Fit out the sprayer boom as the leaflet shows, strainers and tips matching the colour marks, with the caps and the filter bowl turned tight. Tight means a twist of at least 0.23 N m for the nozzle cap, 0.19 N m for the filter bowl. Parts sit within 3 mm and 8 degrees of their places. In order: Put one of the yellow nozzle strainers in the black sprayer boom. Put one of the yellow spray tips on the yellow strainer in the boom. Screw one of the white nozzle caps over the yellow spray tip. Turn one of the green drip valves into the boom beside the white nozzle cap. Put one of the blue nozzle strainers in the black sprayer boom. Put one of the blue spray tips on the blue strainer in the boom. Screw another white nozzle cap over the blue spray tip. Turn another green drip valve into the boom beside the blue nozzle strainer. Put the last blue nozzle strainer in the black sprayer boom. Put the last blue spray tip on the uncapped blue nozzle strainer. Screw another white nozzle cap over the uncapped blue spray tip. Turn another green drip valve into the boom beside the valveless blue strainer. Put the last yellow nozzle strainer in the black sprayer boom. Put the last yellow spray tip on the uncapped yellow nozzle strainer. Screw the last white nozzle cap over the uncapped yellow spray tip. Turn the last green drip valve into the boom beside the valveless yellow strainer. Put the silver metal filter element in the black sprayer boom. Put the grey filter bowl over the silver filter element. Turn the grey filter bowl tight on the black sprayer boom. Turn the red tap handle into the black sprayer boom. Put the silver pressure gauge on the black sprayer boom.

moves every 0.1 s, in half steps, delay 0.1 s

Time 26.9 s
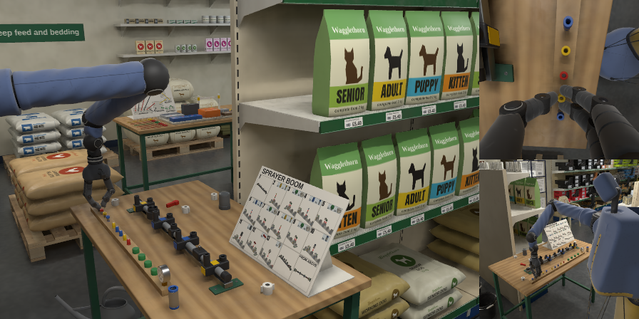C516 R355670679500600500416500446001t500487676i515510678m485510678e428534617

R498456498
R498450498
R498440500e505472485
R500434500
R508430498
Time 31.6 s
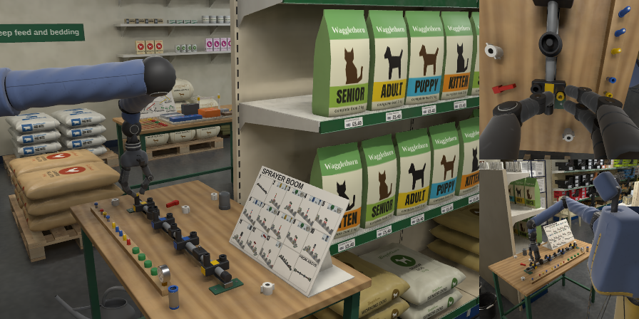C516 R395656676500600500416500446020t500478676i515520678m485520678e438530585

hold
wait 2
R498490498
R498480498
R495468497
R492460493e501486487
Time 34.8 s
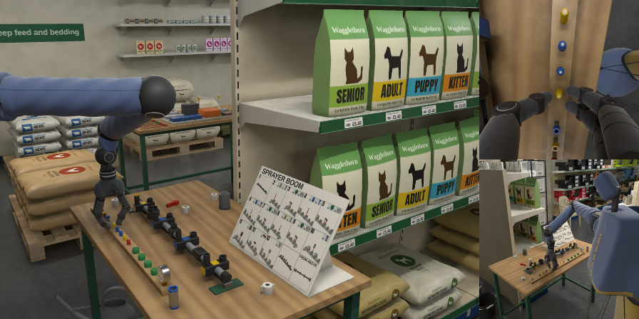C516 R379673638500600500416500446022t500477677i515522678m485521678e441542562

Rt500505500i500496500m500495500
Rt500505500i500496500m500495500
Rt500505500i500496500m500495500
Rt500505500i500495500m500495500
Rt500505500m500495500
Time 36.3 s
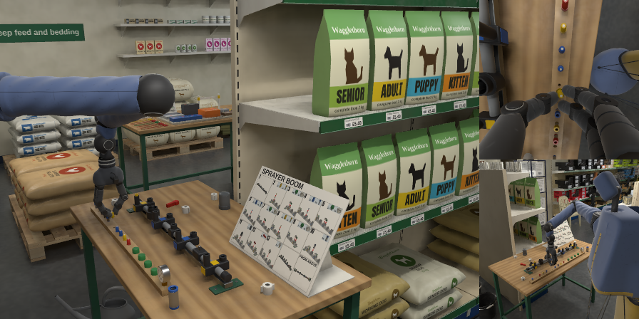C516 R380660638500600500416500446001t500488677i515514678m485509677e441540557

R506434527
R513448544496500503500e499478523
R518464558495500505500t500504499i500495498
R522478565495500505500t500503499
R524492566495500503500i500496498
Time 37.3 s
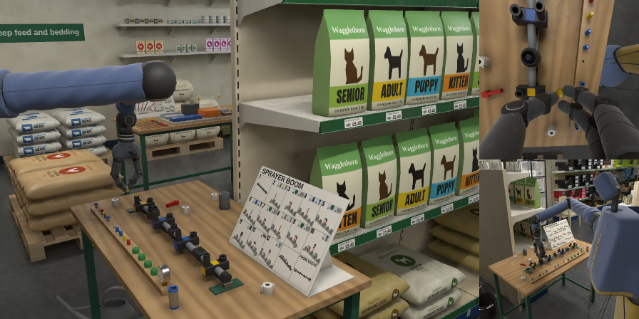C516 R390645665493600495416491446001t500488677i515515678m485509677e439532576

R516502548498500502500
R511508534
R506512521500500500500
R500512510500500500500
R496510503
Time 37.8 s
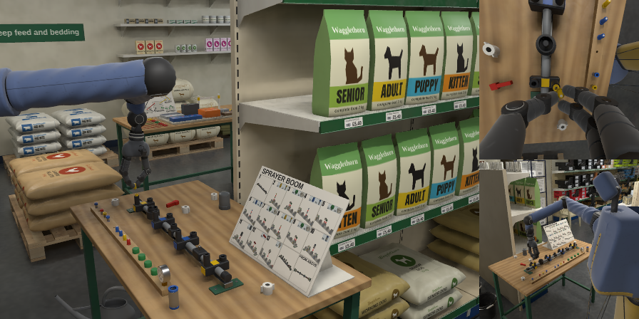C516 R394647677491599492417488446001t500488677i515515678m485509677e438531586

hold
hold
hold
R500500498
R500502500
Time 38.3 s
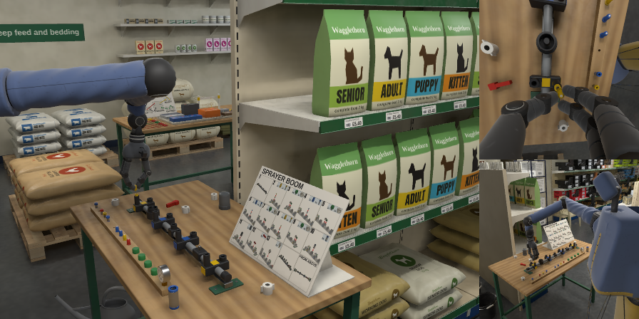C516 R394649677490599493417488446001t500488677i515515678m485509677e438531587

R502504500
R502504500
R500506498
R498506498
R496506499
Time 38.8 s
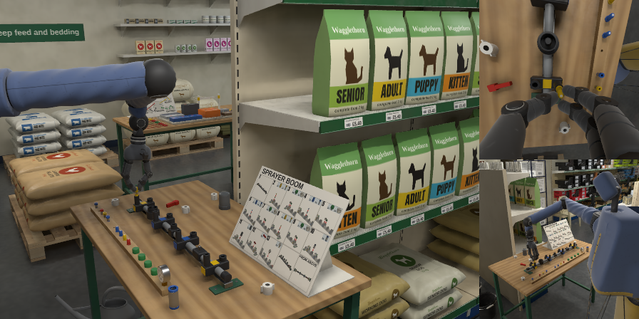C516 R395651678490599492417488446001t500488677i515515678m485509677e438532587

R496506499
R498506498
hold
R498500498
hold
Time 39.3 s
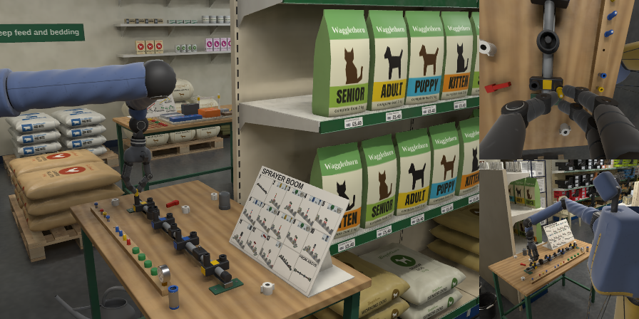C516 R395653678491599493417488446001t500488677i515515678m485509677e438533588

hold
hold
Rt500501500i500498500
Rt500499500i500499500
Rt500498500i500502500m500502500
Rt500497500i500503500m500503500
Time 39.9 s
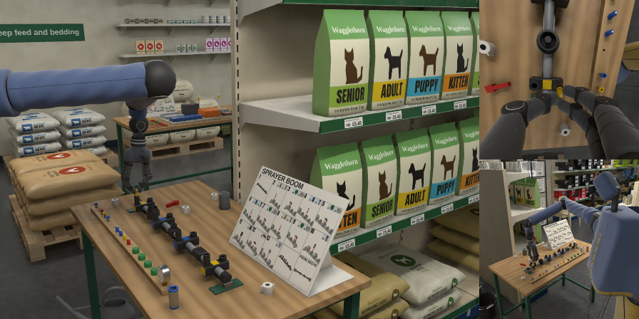C516 R395653678491599493417488446003t500487677i515515679m485509677e438533588

Rt500496500i500504500m500505500
Rt500492500i500508500m500510501
Rt500487500i500511500m500515501
Ri500507500
Rm500508500
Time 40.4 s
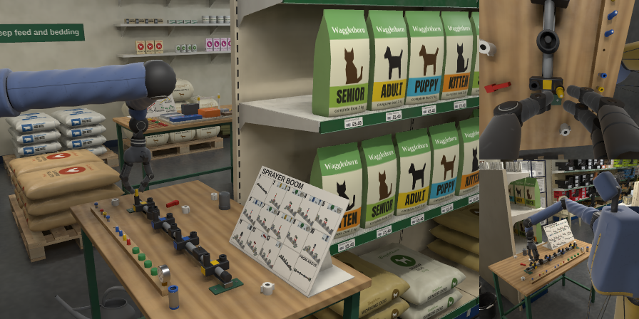C516 R395653678491599493417488446024t500476677i515525678m485521678e438533588

hold
hold
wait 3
R498492498502498500500t500493500i500508500m500508500
R498486498504494497500t500492500
R497476496503488495500m500507500e501488494
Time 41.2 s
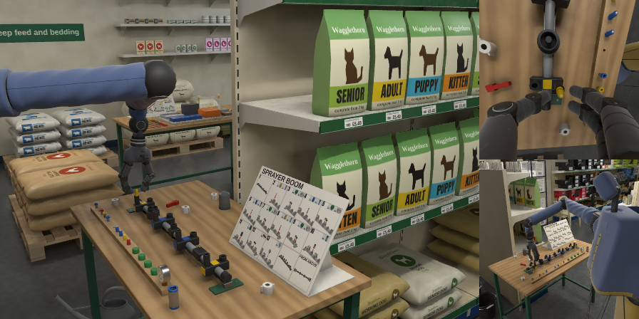C516 R395652678491599493417489445039t500469677i515530679m485530678e438533587

R495468497505484495500
R496460499507480492500
R494458499509474492500
R489464504507470492500
R484474510505466493500
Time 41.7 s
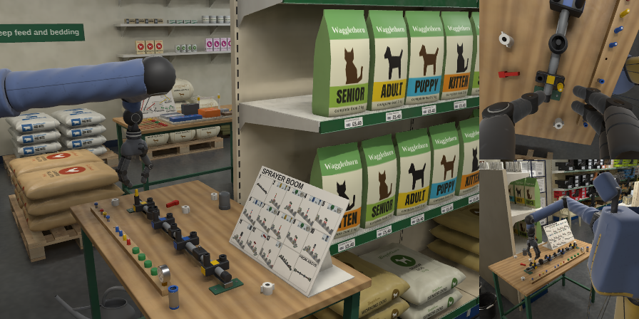C516 R394644678497600498428497430048t500464677i515534679m485534678e438530584

R479490517503464495500
R473502520502462498500e494492530
R472508522500464500500
R472510522500464500500
R473512520500464500500
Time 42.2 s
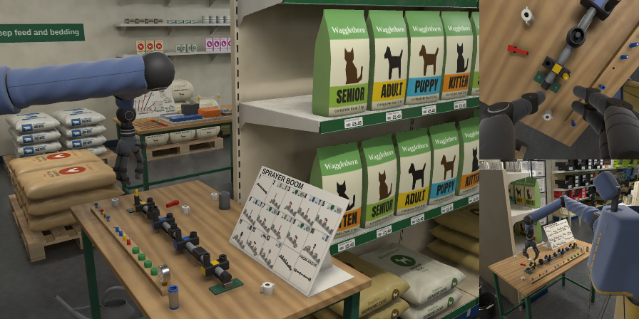C516 R389644683500600500455500411048t500464677i515534679m485534678e436527591

R474510522502462500500
R472510522502462500500
R472510520500464500500e489496533
R472510520500464500500
R472508524500464500500
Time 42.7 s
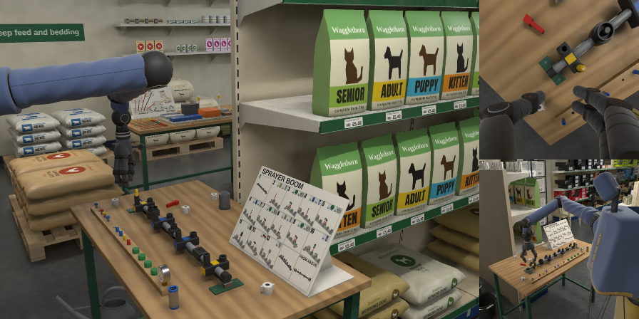C516 R382648689501600500489500401048t500464677i515534679m485534678e434527601

R472508522500464502500
R472512520500464500500
R472512520502462500500
R470510523502462500500
R472510522500464500500e487498535
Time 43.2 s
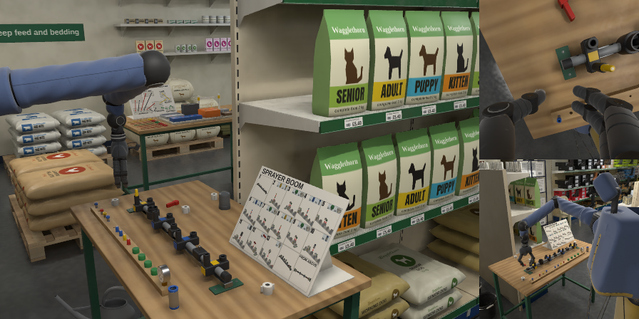C516 R375651695500600500523500403048t500464677i515534679m485534678e430526610

R472510522500464500500
R470510523500464500500
R470510521502464500500
R472510522502464502500
R474516522500464502500e484502532
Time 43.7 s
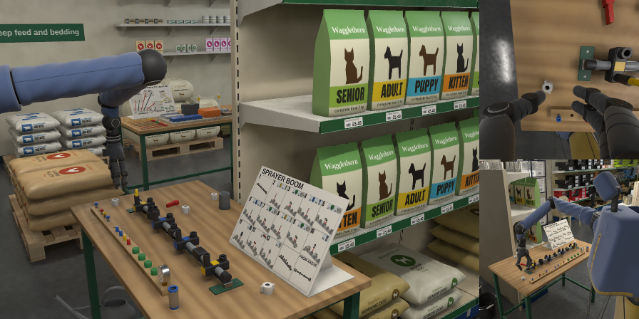C516 R368655702500600500554500416048t500464677i515534679m485534678e426526620

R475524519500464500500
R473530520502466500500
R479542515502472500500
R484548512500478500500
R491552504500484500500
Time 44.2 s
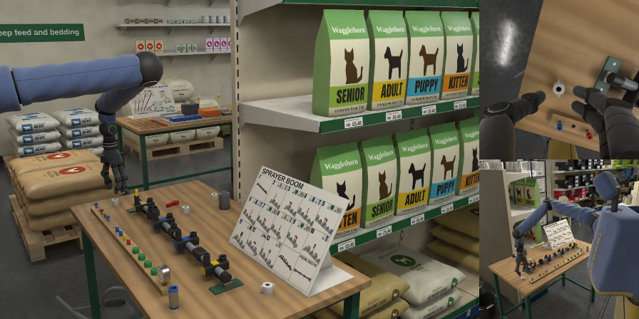C516 R363664707500600500577500436048t500464677i515534679m485534678e421528630

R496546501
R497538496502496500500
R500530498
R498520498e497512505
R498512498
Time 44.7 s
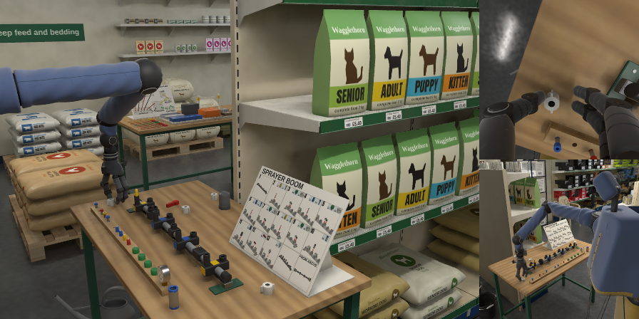C516 R362675708500600500581500441048t500464677i515534679m485534678e419535634

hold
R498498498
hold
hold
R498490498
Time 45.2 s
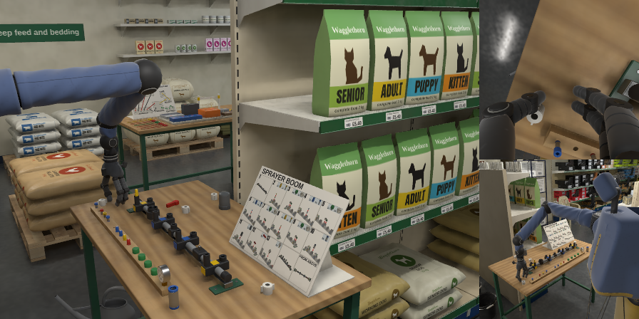C516 R362677708500600500580500441048t500464677i515534679m485534678e419535634

R498484498
R498474498
R498464498
R493452497
R485450497500502500500
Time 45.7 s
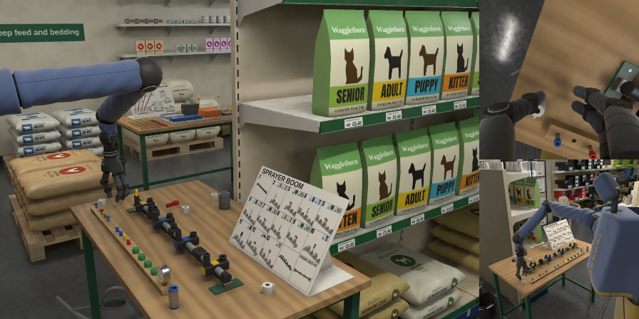C516 R362669708500600501580500441048t500464677i515534679m485534678e420532632

R469462496500506500500
R451476500500510500500
R443490500498512500500e480498531
R445500499498512500500
R458512496500510500500
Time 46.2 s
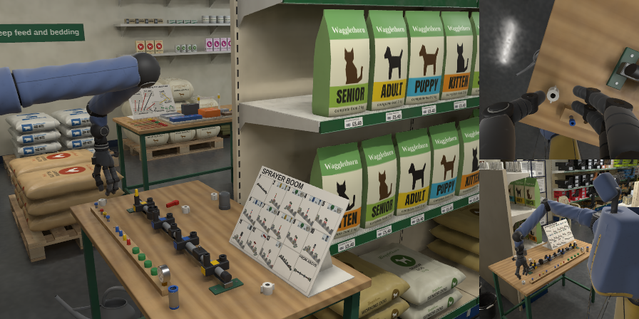C516 R352664707500600500576500435048t500464677i515534679m485534678e417529635

R474520495
R489518496500502500500
R496512499
R498506498
hold
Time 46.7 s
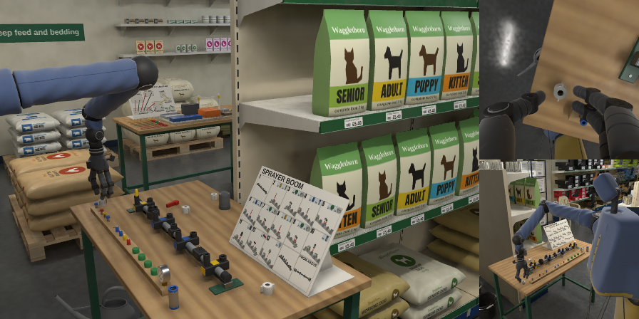C516 R348669707500600500573500432048t500464677i515534679m485534678e415532640

hold
hold
R498502500
R498506500
R498514498
R498518498
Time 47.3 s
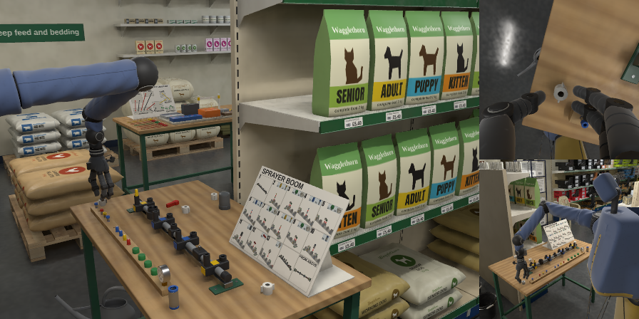C516 R348670707500600500573500432048t500464677i515534679m485534678e415533640

R498522498
R498522498
R498516498
R498510498
hold
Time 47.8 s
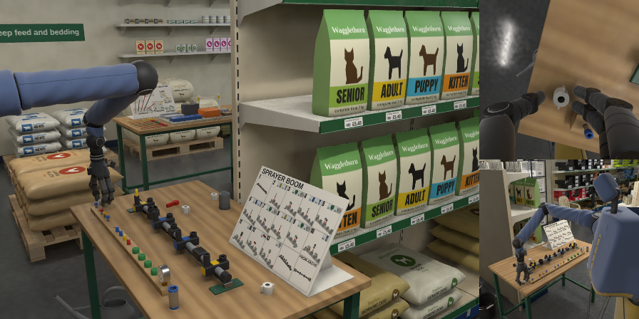C516 R348676708500600500573500432048t500464677i515534679m485534678e414537641

hold
hold
Rt500506500i500494500m500495500
hold
Rt500506500i500494500m500495500
Rt500506500i500494500m500495500
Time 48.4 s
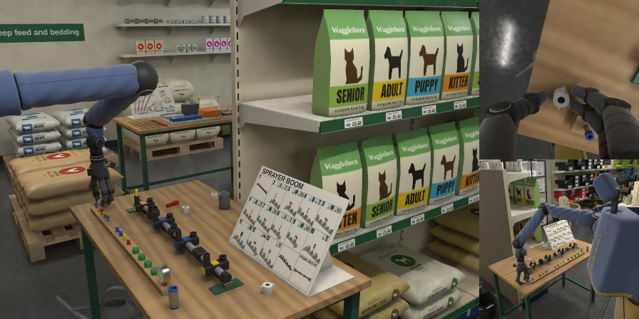C516 R348677707500600500573500432040t500468677i515530679m485531678e414537641

Rt500506500i500494500m500495500
Rt500506500i500494500m500495500
Rt500506500i500494500m500495500
Rt500506500i500494500m500495500
Rt500506500i500494500m500495500
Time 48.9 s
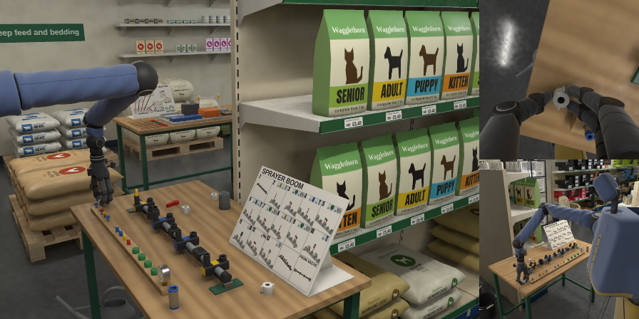C516 R348677707500600500573500432024t500477677i515522679m485524678e414537641

Rt500502499i500498499m500499500
Rt500508496i500493497m500494498
Rt500515493i500488495m500489496
Rt500521491i500484494m500485494
Rt500519492m500485494
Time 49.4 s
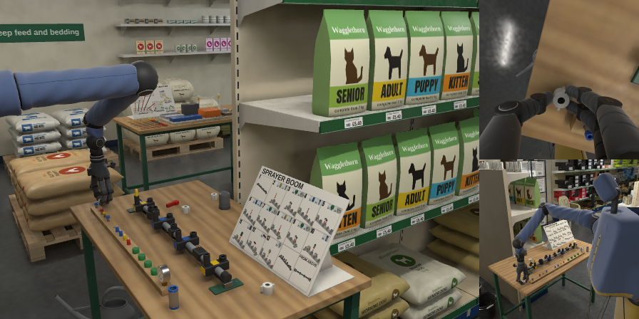C516 R348677707500600500573500432018t500480676i515519678m485522678e414537641

Rt500516494i500488496m500486495
Rt500512496i500492497m500489496
hold
hold
R498492498
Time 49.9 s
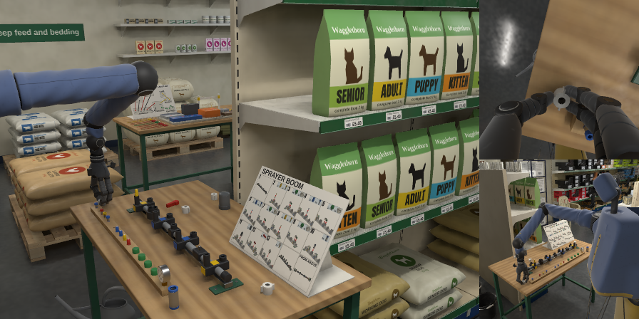C516 R348677707500600500573500432016t500481676i515517678m485522678e414537641

R498484498500498500500
R498474498500494500500e501484496
R500466498500492500500
R498454498500492500500
R498442500500490500500
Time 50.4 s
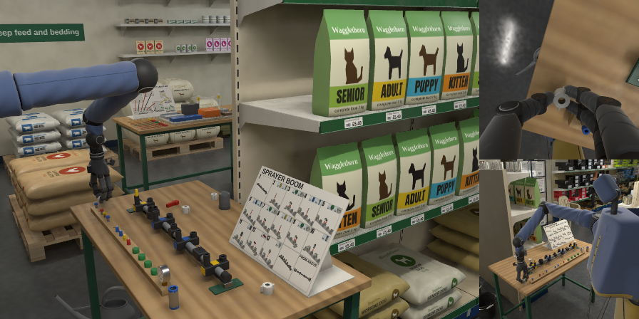C516 R348673707500600500576500434016t500481676i515517678m485522678e415534640

R498436498500488498500
R498428500500486498500e504458491
R501424496500482500500t500513495m500488496
R507422492498480500500t500512495
R519432482498478498500t500513495
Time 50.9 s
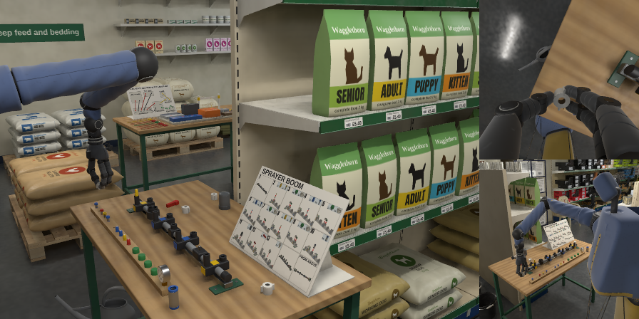C516 R348655707500600501583501444016t500481676i515517678m485522678e416523636

R534438475500474498500t500515494i500490497m500486495
R546458464500470498500t500517493i500489496m500485494e527476445
R557474460498470498500t500518492i500488495m500484494
R559486459498472498500
R561494459500474498500
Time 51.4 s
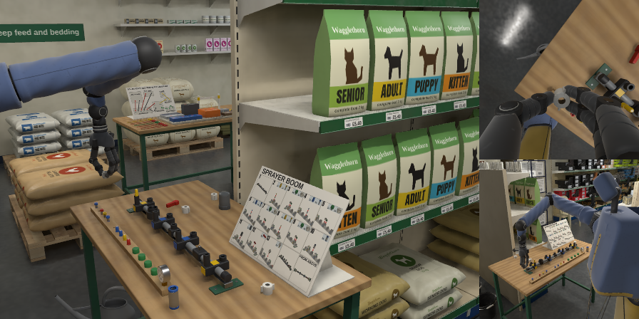C516 R358642700501600501594499466016t500481676i515517678m485522678e422516623

R560498457500474498500
R562498454498472498500e527504435
R562496452497472496500
R560494455499474496500
R560496457500474498500
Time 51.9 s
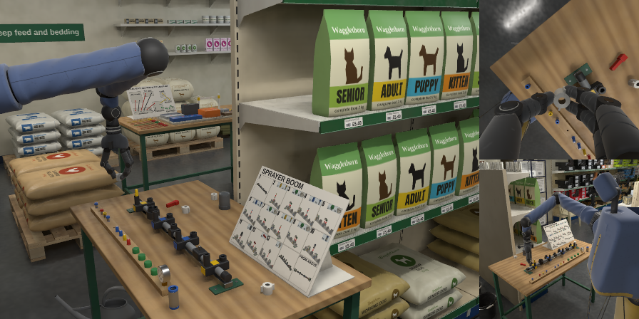C516 R376642688502600500600498491016t500481676i515517678m485522678e430517605

R560500457498474498500
R553500460498478498500e517512443
R542500467500480498500
R530502477500482498500t500515494i500490497m500485495
R521508483499486496500t500511496i500493498m500488496
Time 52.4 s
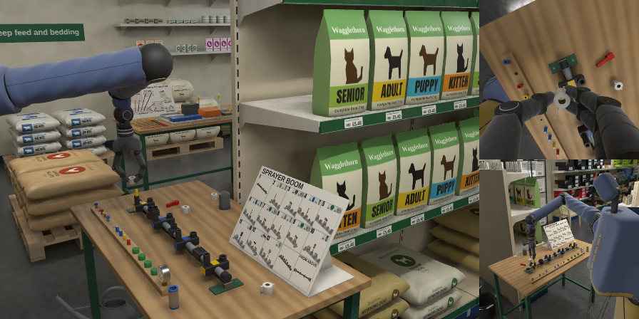C516 R391642678502600500599498514016t500481676i515517678m485522678e436521588

R509510492500490498500
R499510496500492498500
hold
hold
R498496498500500500500
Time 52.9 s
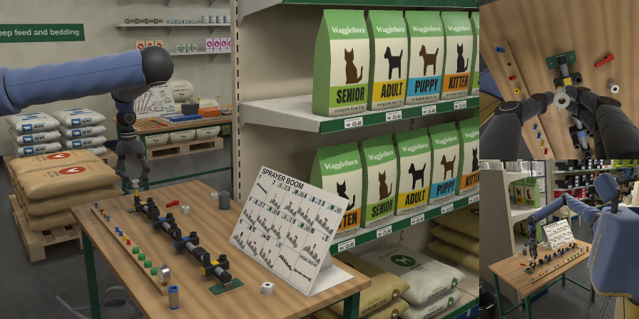C516 R394645676504600500597496523016t500481676i515518678m485522678e436522586

hold
R498498498
R498500498
R495504497
R495510497
R495514497
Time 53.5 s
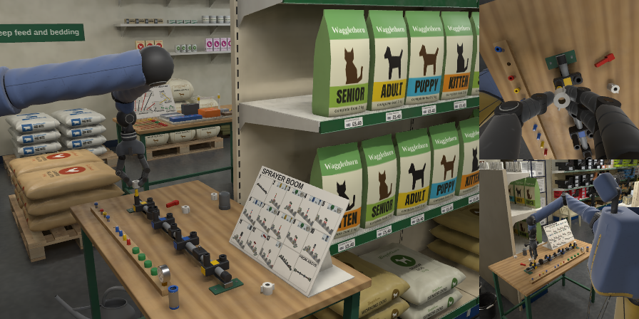C516 R394646676504600500597496523016t500481676i515518678m485522678e436523586

R497516496
R497516496
R497516496
R498514498
R498510498e501502504
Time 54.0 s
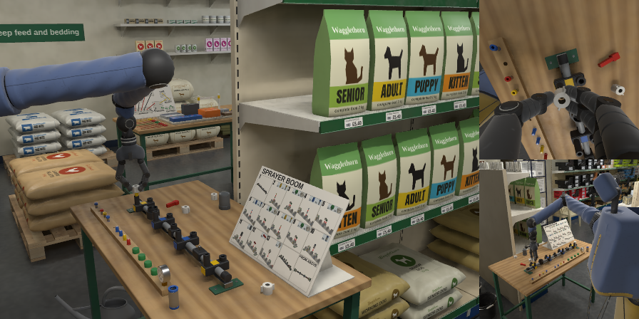C516 R394651675504600500597496523016t500481676i515518678m485522678e437525587

R498506498
hold
hold
hold
hold
